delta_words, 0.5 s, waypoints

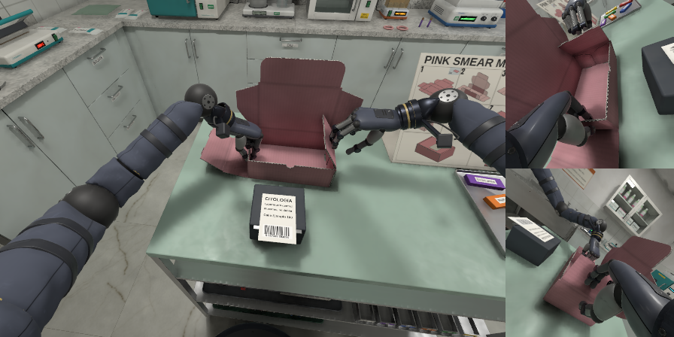R 236 410 436, -42 91 7, -89 -42 14, 32, tips 15 23 124, 23 69 124, 6 70 124, -10 40 66, -21 39 59. L -7 477 460, 4 99 -10, -93 0 -37, 0, tips 11 -39 123, 18 -48 124, 6 -45 63, -10 -43 55, -22 -42 51. Base. Head 0 49. Camera 1382, 0 75 66, 100 0 0

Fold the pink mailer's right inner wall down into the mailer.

R left 20 down 25 away 6 tipnear 1 tipright 1 open 4t500500500i501504502m500504501r500500500l500500499 L left 3 down 19 tipnear 2 tipleft 1t509462478i508535475m500500500r500500500l500500500 E500499
